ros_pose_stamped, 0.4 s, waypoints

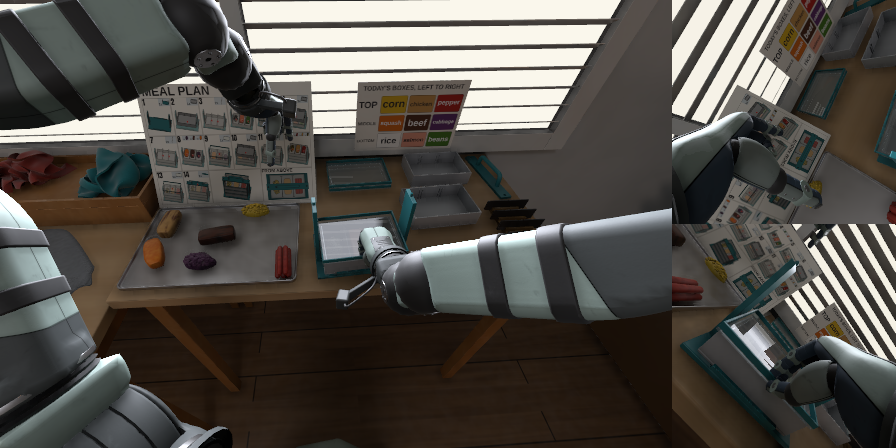R 476 96 66, 33 17 -93, 81 46 37, 0, tips 13 31 104, 20 43 105, 7 43 104, -9 36 47. L 540 299 230, -1 0 -100, -100 -10 1, 56, tips 12 8 104, 12 -86 105, 5 -37 62, -8 -34 55. Base. Head 21 46. Camera 129 31 515, 65 25 -72, 35 -94 0
right_pose: {position: {x: 0.4757, y: 0.0961, z: 0.0664}, orientation: {x: 0.497, y: 0.847, z: 0.160, w: 0.103}}
right_gripper: {position: 0.0000}
right_thumb: {thumb_x: 0.0132, thumb_y: 0.0313, thumb_z: 0.1043}
right_index: {index_x: 0.0199, index_y: 0.0431, index_z: 0.1049}
right_middle: {middle_x: 0.0065, middle_y: 0.0434, middle_z: 0.1037}
right_ring: {ring_x: -0.0091, ring_y: 0.0359, ring_z: 0.0470}
left_pose: {position: {x: 0.5402, y: 0.2988, z: 0.2305}, orientation: {x: 0.741, y: -0.671, z: -0.004, w: 0.001}}
left_gripper: {position: 0.0561}
left_thumb: {thumb_x: 0.0123, thumb_y: 0.0075, thumb_z: 0.1041}
left_index: {index_x: 0.0124, index_y: -0.0858, index_z: 0.1049}
left_middle: {middle_x: 0.0053, middle_y: -0.0366, middle_z: 0.0619}
left_ring: {ring_x: -0.0082, ring_y: -0.0337, ring_z: 0.0551}
base: {forward: 0.0000, left: 0.0000, turn_left: 0.000}
head: {pan: 0.362, tilt: 0.799}

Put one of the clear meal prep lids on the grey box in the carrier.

right_pose: {position: {x: 0.4761, y: 0.0959, z: 0.0667}, orientation: {x: 0.500, y: 0.845, z: 0.159, w: 0.103}}
right_gripper: {position: 0.0067}
right_thumb: {thumb_x: 0.0132, thumb_y: 0.0266, thumb_z: 0.1045}
right_index: {index_x: 0.0199, index_y: 0.0475, index_z: 0.1051}
right_middle: {middle_x: 0.0064, middle_y: 0.0480, middle_z: 0.1041}
right_ring: {ring_x: -0.0091, ring_y: 0.0360, ring_z: 0.0470}
left_pose: {position: {x: 0.5403, y: 0.2986, z: 0.2305}, orientation: {x: 0.741, y: -0.671, z: -0.004, w: 0.001}}
left_thumb: {thumb_x: 0.0124, thumb_y: 0.0074, thumb_z: 0.1041}
left_index: {index_x: 0.0123, index_y: -0.0857, index_z: 0.1045}
left_middle: {middle_x: 0.0053, middle_y: -0.0366, middle_z: 0.0620}
left_ring: {ring_x: -0.0083, ring_y: -0.0339, ring_z: 0.0548}
base: {forward: 0.0002, left: -0.0001, turn_left: 0.000}
head: {pan: 0.360, tilt: 0.800}
